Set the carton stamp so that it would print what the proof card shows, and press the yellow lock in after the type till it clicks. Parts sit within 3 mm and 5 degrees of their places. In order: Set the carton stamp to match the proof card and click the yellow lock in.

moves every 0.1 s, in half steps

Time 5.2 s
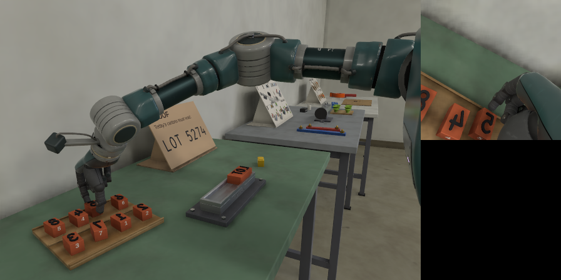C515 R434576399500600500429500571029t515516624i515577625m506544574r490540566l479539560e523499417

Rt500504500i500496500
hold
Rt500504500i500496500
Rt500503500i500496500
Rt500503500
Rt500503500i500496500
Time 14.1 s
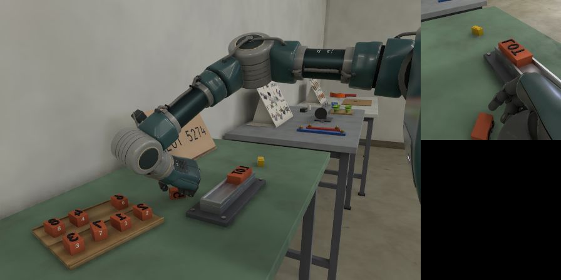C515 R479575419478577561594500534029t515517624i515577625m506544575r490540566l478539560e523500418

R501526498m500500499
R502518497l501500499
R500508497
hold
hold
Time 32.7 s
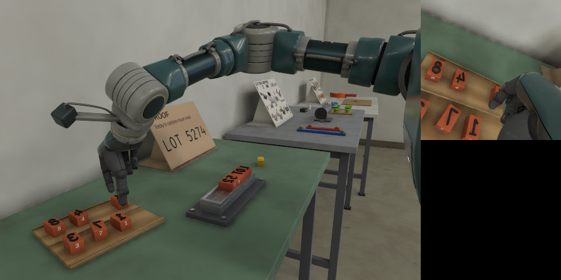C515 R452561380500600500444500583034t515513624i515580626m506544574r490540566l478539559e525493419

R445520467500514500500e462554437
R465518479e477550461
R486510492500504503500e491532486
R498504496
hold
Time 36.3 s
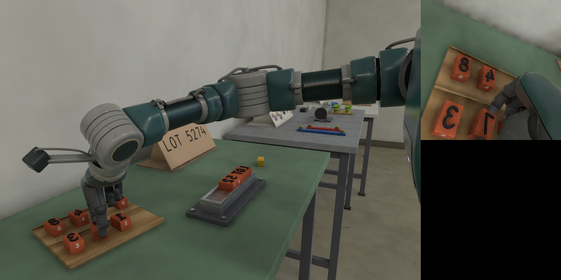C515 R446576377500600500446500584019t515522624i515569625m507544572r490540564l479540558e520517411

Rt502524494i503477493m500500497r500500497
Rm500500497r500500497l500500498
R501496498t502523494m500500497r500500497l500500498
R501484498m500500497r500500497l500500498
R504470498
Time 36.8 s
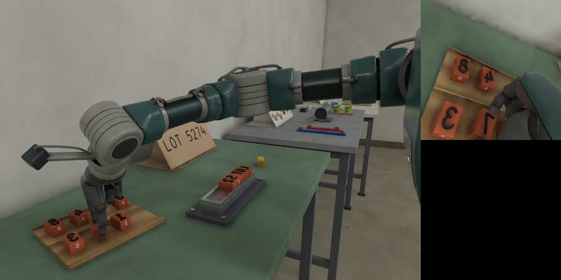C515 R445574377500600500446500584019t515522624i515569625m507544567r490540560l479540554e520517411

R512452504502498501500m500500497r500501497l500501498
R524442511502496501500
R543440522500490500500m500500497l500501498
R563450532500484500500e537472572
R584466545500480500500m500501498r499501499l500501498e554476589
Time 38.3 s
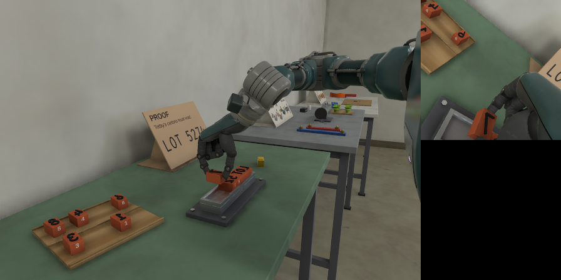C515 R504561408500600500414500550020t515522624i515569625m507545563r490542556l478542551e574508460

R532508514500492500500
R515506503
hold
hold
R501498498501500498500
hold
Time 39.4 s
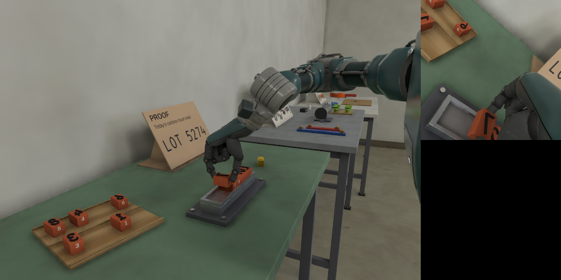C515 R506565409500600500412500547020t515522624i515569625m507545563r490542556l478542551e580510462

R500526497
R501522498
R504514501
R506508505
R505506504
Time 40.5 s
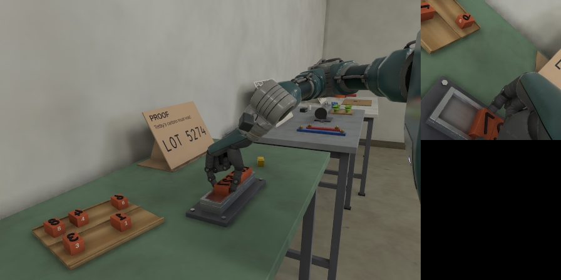C515 R507570410500600500412500547020t515522624i515570625m507545563r490542556l478542551e582513462

R501498498i500501500
Rt500498500i500501500
Rt500498500i500502500
Rt500498500i500502500
R500488497t500493500i500509500m500499504r500500503l500499503
R498476496m500498507r500499504
R490460493t499496500m500499509r500498507l501498506
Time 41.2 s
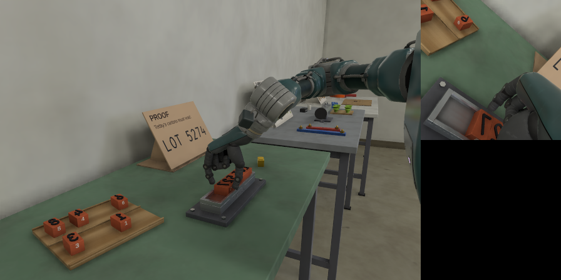C515 R507568411500600500412500547031t516514625i515578626m507543566r490542558l478541553e582512462

R478454489500502500500l500499503
R456460485500504500500m500501504r500500504e454474491
R435476477500506500500m500500502r500500502l500500502
R411488472500506500500m500500502r500500502
R398494467500508500500r500500502
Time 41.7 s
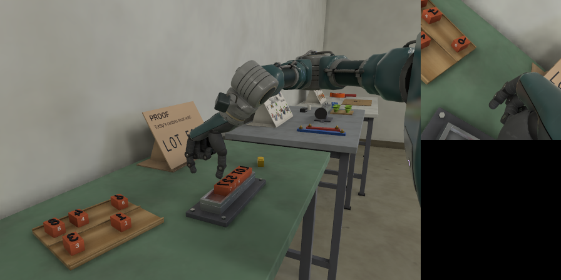C515 R494560407500600500414500550033t515513625i515580626m507543573r490541564l478540557e568508459

R391498466500508500500r500500502l501500502
R390500464500510500500
R391500466500510503500e410498444
R389498465500508503500l500499501
R389498465500508503500
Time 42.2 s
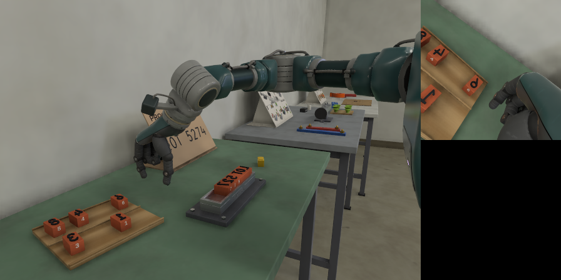C515 R466560399500600500418500557033t515513625i515580626m507543574r490541566l479540559e545507445

R389500465500508500500
R391500466502510501500
R392500468500508503500
R405508470500508503500e439506415
R421516476500506503500e453506426
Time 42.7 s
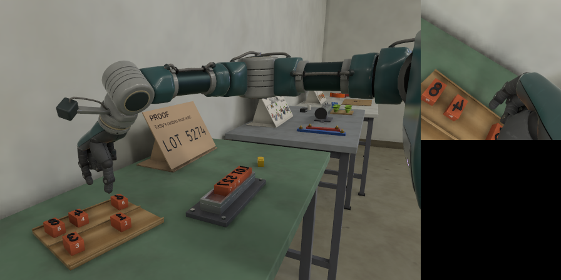C515 R439561391501600499422501562033t515513625i515580626m507543574r490541566l478539560e527509425

R445520484
R466520489502502501500
R485510497
R497504498
hold
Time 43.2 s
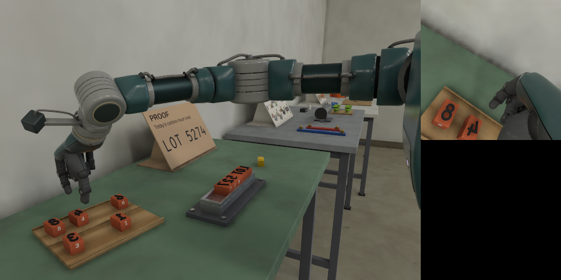C515 R431564389501600500423501564033t515513625i515580626m507543574r490541566l478539560e522510416

hold
hold
R501508498t500503500i500497500
R501516498t501509499i501491499m500500498r500500498l501500499
R501528498t500503500i500497500m499500500r500499500l501500500
R500532497t500499500i500501500
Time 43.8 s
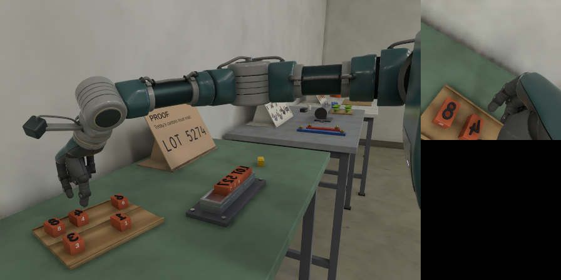C515 R430567389500600500423500564024t515519624i515574625m506543573r490540565l479539559e522512416

R500536497t500497500m500500501r500500501
R501534498t500498500i500502500
R501528498
R501520498
hold
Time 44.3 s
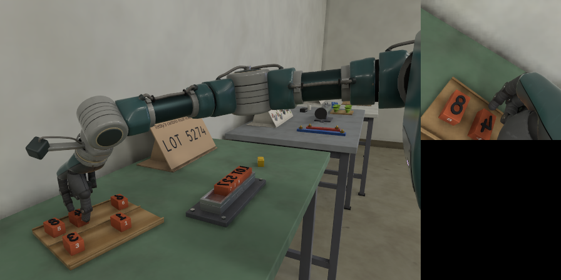C515 R430575389500600500423500564030t515516624i515578625m506543574r490540566l479539560e522517415

hold
R503498500
hold
hold
Rt500505500i500495500
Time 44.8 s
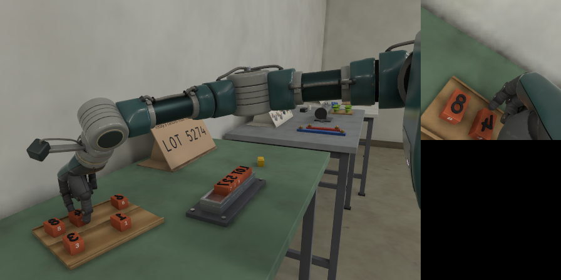C515 R430576389500600500423500564030t515516624i515578625m506543574r490540566l479539560e522517415

hold
Rt500505500i500495500
Rt500504500i500495500
Rt500504500i500495500
Rt500504500i500499500
Rt500504499i500495499r500500499
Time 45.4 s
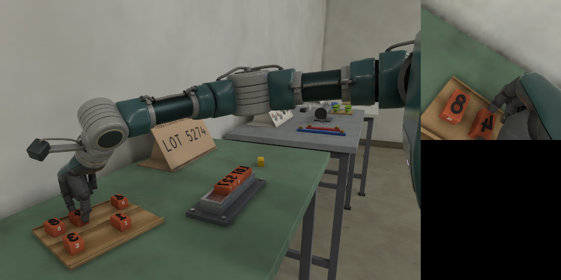C515 R430576389500600500423500564021t515522625i515572626m507543574r490540566l479539560e522517415

Rt501513497i502486497m500500497r500500497l500500498
R501492498t502520495i503478494l500500497
R501480498t502522494i503477493m500500497r500500497
R508460499t502523494i503477493m500500497r500500497l501500497
R519444501m500500497r500500497e509466522
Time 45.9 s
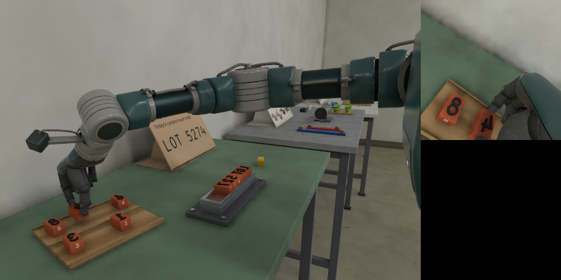C515 R431571389500600500423500564019t515523624i515570625m507543570r490540562l479539556e522515416

R539438504500498500500m500500497r500500497l501501498
R564442510500496500500m500500497r500500497l500500498
R590458516500492500500
R611478522500492500500m500500497r500501497l500500498
R622494523500490500500e572494588
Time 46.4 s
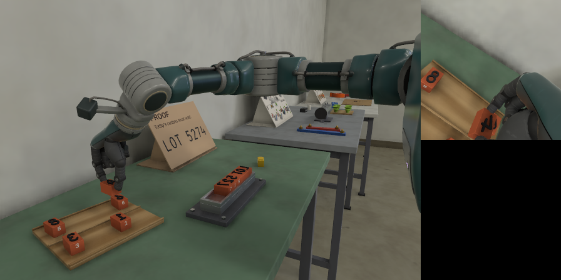C515 R451560393499600500420499560019t515523624i516570625m507544566r490540558l479539553e532508432

R628500522498490499500e578496583
R628502522500490497500m500501498r499501499l500501499e582498578
R629504521500490497500e585502570
R628502522501490498500e590500564
R628502522501490498500m500501499r500501499l500501499e596500558
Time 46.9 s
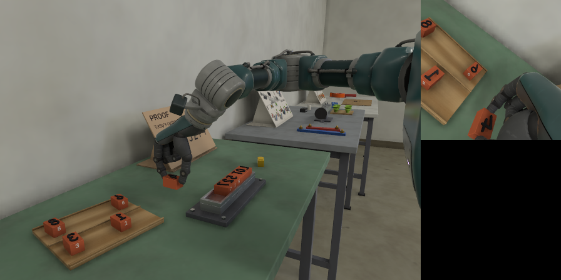C515 R482560399499600500415499553019t515523624i516570625m507545563r490541557l478541552e553507451

R619504521500490497500e595502550
R603506516500492497500e586502541
R578508513500494497500
R552510506
R529508501501498498500
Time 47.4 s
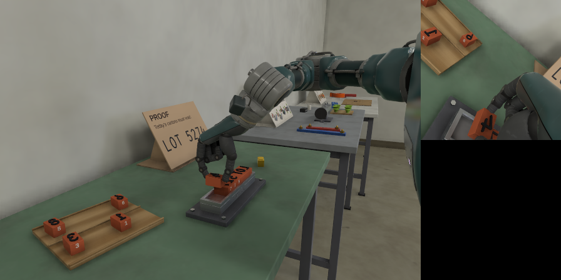C515 R503562403499600500413500549020t515523624i516570625m507545563r490542556l478541551e571508459

R511504498
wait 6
R501500496
hold
hold
hold
R500506497
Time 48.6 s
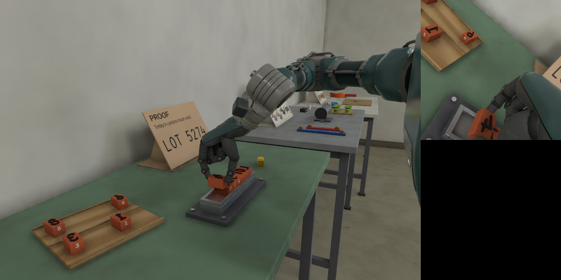C515 R503562403500600500412500548020t515523624i516570625m507545563r490542556l478541551e572508460

R498514499
R500522500
R500526500
R501526498t503523493r500501499
R501522498
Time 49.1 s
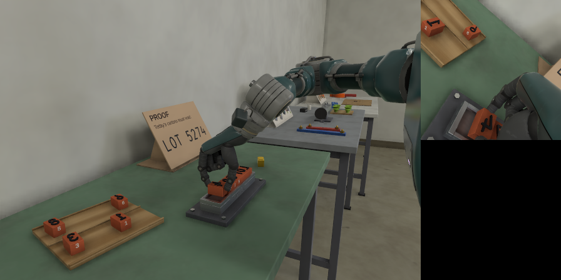C515 R503567404500600500412500548019t515523624i516570625m507545563r490542556l478541551e572512460

R503514502
R505510506
R504506505
R503506500
hold
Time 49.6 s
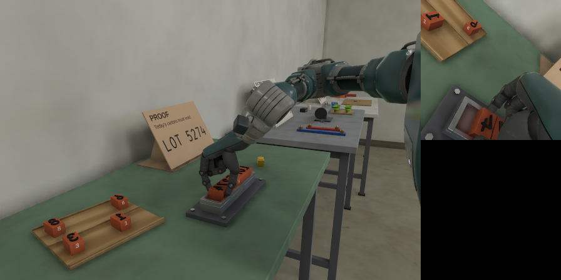C515 R504570405500600500412500548019t516523624i516570625m507545563r490543556l478541551e574513460

hold
R500500497t501517496i501483496
Rt500506499i500494499
Rt500499500i500501500
R501500498t500499500i501501500
Rt501499500i501502500
R502496497t500498500i500502500
R502488497t500495500i500506500m500499502r500499501l500499501
R501474498499498502500t499492500i499508500m500499505r500499502l501498503
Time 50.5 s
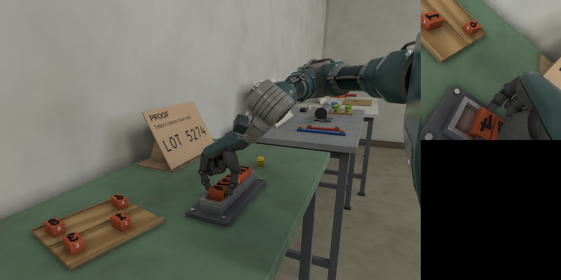C515 R504569405500600500412500548025t516519624i516574625m507545563r490543556l478541551e574513460

R505462506499492502500t499494500i499506500m500499506r500499505l501498505
R510456520500484500500m500500506r500499504
R522464544501468498500m500500506r500499507e596472521
R531476563501452498500m500499505l500500502
R539488578500442500500r500499505
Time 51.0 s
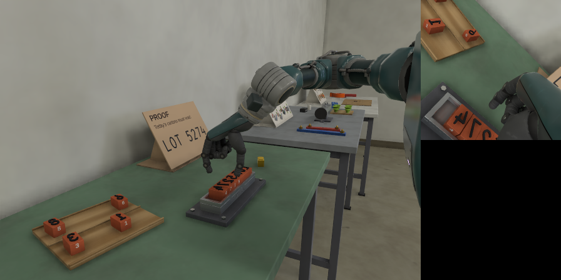C515 R507561413500600500404500529033t515513624i515580625m507544572r490541564l479539556e591507464

R541494582500438500500m500500502r500500502l500500502
R538498583502436501500
R535498581502438501500l500500502
R535500578502440501500
R536498579500442500500
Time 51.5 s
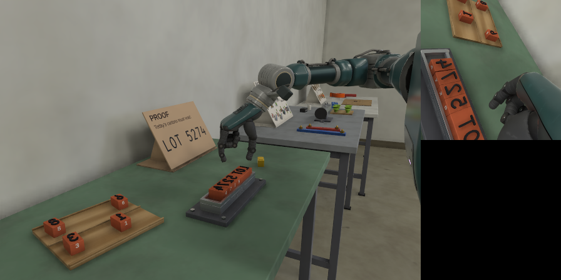C515 R517560434500600500403500477034t515513624i515580625m507544574r490540566l478539559e619507462

R538500580500440500500
R538498583500436500500
R544500589502428501500
R548500600502420501500
R550500607501416498500
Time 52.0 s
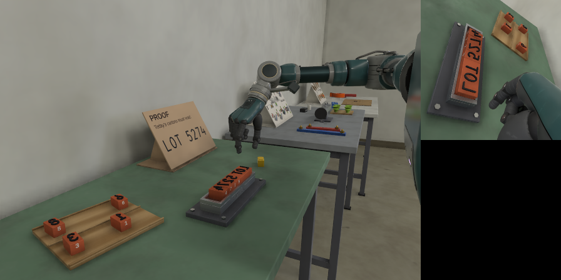C515 R527561457500600500431499428034t515513624i515580625m507544574r490540566l478539559e621508461

R550502607501414498500
R546512596501422498500
R539524581501434498500e432492512
R530530557502452497500e444486508
R520524537504468498500e458490506
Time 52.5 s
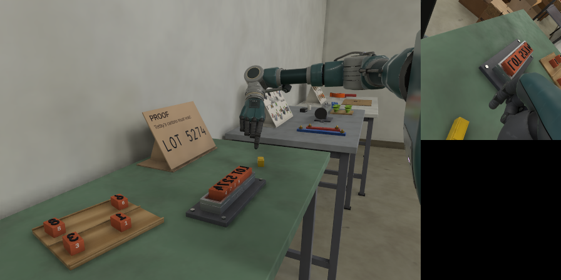C515 R537564480499600498483498401034t515513624i515580625m507544574r490540566l478539559e606508464

R511516516504482498500
R505506504
hold
hold
hold
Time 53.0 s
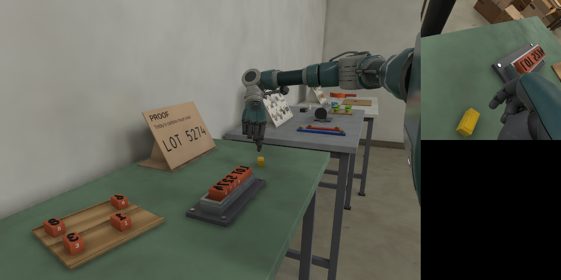C515 R539567482500600500491500400034t515513624i515580625m507544574r490540566l478539559e604508464

R502502494t500501500i500499500
R504508491501502498500t500507500i501493500m500500499
R508514489501504498500t500502500i500498500m499500500
R508516486500504500500t500506499i500494499
R508520486t500499500i500502500m500500501
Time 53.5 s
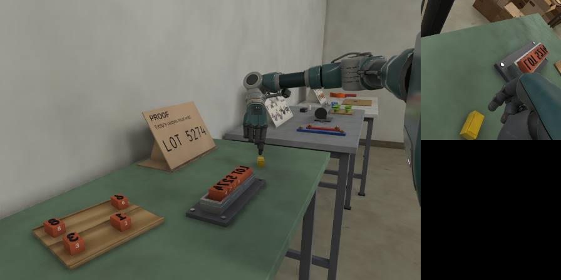C515 R540570480500600500489500401026t515518624i515575625m506544574r490540566l478539559e606508464

R507524488500502500500
R505528494
R502530497
R500526497t500499500
R500520497
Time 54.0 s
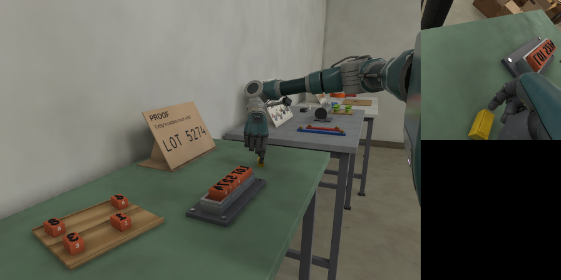C515 R541577480501600500488500401029t515516624i515578626m506544575r490540566l478539559e606511464

hold
hold
R501498496
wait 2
Rt500505500i500495500
hold
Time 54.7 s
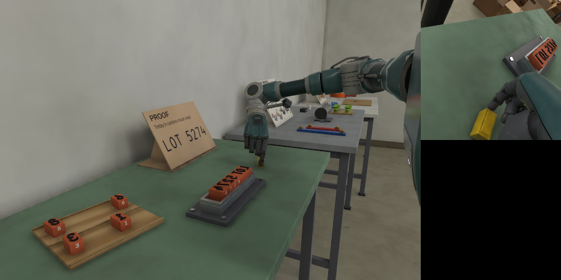C515 R541578479501600500488500401027t515518624i515575626m506544575r490540566l478539559e606511464

Rt500505500i500495500
Rt500504500i500495500
Rt500504500i500495500
Rt499500500i500499500
Rt501507499i501492498m500500499r500500499
Rt501516496i502483495m500500497r500500497l501501498
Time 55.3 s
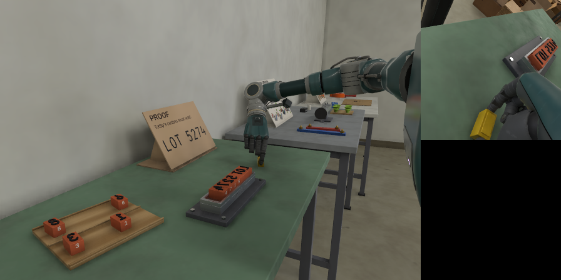C515 R541578479501600500488500401021t515521624i515571626m506544575r490541566l478539559e606511464

R501490498t502523494i503477493
R502478497i502479494m500500497r500500497l501501497
R499460492500498500500t502523494i502478494m500500497r500500497
R494442481500494500500m500500497l500500498
R485434464500488500500m500500497r500500497l500500498
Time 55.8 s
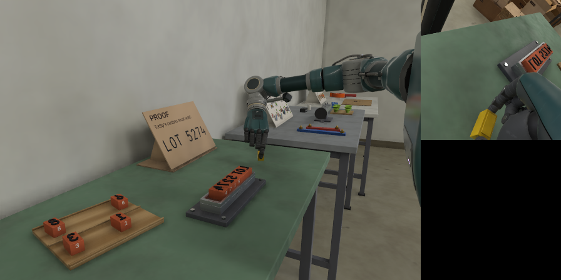C515 R540571478501600500490500401019t515522624i514569625m507544570r490541561l479540556e607509464

R474434444500478500500
R463450423500468500500m500500497r500500497l500501498
R454468407500462500500
R452488397500458500500m500500497r500501498l500501498
R450496393500456500500
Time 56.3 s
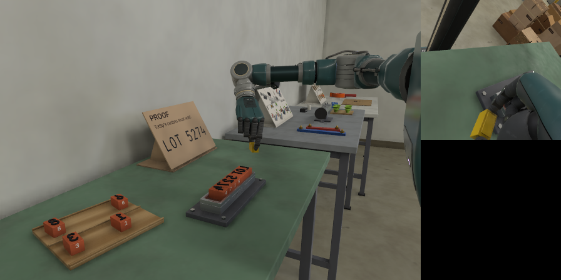C515 R531560460500600500517500401019t515522624i514569625m507544566r490541558l478541553e600508464

R450500393500456500500m500500497r499501499l500501498
R450500393500456500500
R450498393500456500500m500501498r499501499
R450498393500456500500
R450498393500456500500
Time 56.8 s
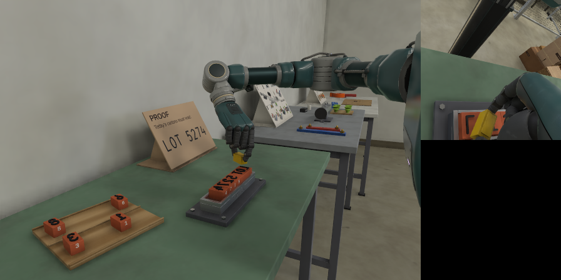C515 R518560434500600501553501415020t515522624i514569625m507545562r490542556l478542551e580509462

R450500393500456500500
R450500393498458499500
R450500393498458499500
R454500401499460502500
R460502413500464503500
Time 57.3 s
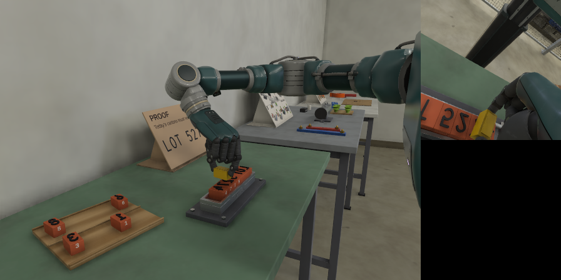C515 R505560408500600500580500440020t515522624i514569625m507545562r490542556l478542551e555511452

R470506436500474500500
R482508457500482500500
R491508476
Re487440491
Re494438495
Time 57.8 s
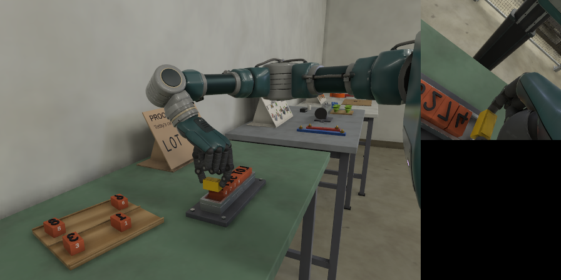C515 R500562398500600500588500452020t515522624i514569625m507545562r490542556l478542551e546513446

R500498497500498500500t501523493i504478493r500501499
R500498497
hold
R501500498
R501506498
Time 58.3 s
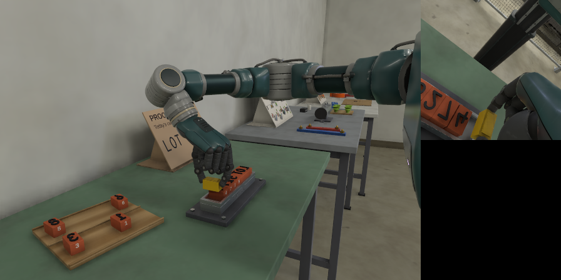C515 R500562398500600500588500453019t514523624i515570625m507545562r490543556l478542551e546513445

R503512500502498501500e502496501
R503518500e502492501
R502518501500498500500e502490501
R505516504e503498502
R505512506e506502505
